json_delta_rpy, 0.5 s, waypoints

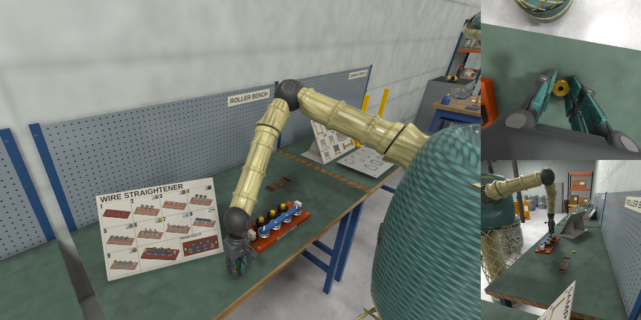R 592 30 21, 0 0 -100, 48 88 0, 26. Base. Camera 290 603 808, 41 -79 -46, -88 -47 2

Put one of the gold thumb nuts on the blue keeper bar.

{"arm": {"position": {"x": -3.1, "y": -31.7, "z": 82.3}, "rotation": {"roll": -0.2, "pitch": 0.2, "yaw": 25.5}, "grip": 0.15}, "base": {"forward": 0.1, "left": 0.1, "turn_left": 0.0}}
